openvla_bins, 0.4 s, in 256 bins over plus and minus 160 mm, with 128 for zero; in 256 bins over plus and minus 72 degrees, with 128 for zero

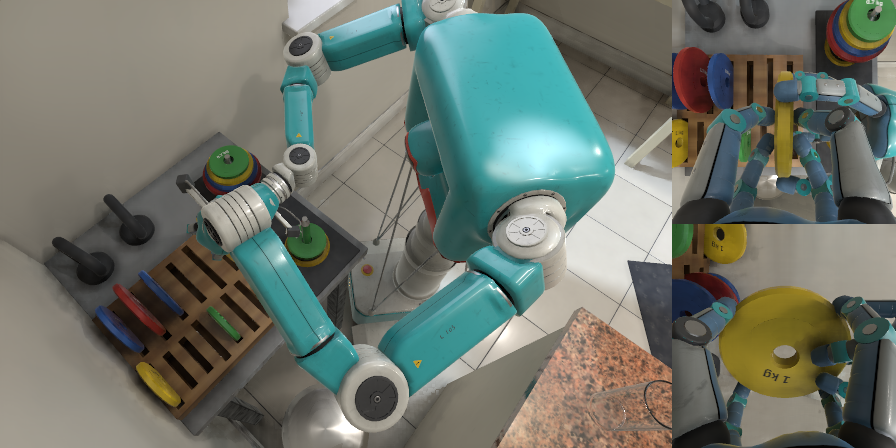R -215 23 766, -67 66 -33, -32 -66 -68, 104, tips 0 -59 124, 60 0 124, 0 58 124, -57 0 124. L -213 15 729, -39 10 91, 2 -99 12, 24, tips 0 18 123, 18 0 123, 0 -19 124, -19 0 124. Base. Camera 1670, 2 -47 -88

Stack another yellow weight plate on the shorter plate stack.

128 128 128 128 128 128 180 128 128 128 128 128 128 128 128 128 128 128 128 130 128 125 128 128 128 50 128 129 127 128 128 128 128 128 128 128 128 128 128 128 128
